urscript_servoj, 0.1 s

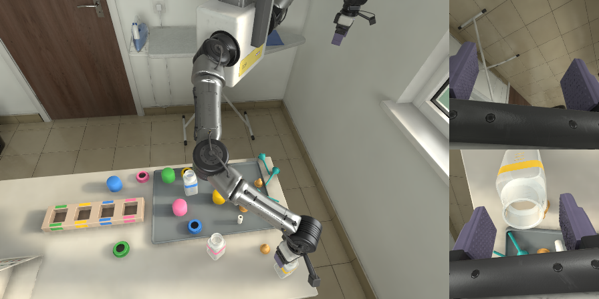R joints 57 57 -66 62 77 -78 35, 554 -549 119, 0 0 -100, -53 -85 0, 72. L joints -16 116 26 130 115 -81 48, 355 346 429, 0 0 -100, 0 -100 0, 94. Torso joints 402. Base. Camera 482 -913 940, -31 58 -76, 85 52 5
servoj([0.9968, 1.0021, -1.1597, 1.0887, 1.3486, -1.3622, 0.6059]) # right
rq_move(60) # right
servoj([-0.2784, 2.0236, 0.4624, 2.2669, 2.0012, -1.4071, 0.8291]) # left
rq_move(0) # left
set_torso([0.402])
set_base([0.000, 0.000, 0.0000])

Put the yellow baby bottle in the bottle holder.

servoj([0.9789, 0.9466, -1.1598, 0.9833, 1.3348, -1.3168, 0.5582]) # right
set_base([0.000, 0.000, -0.0001])
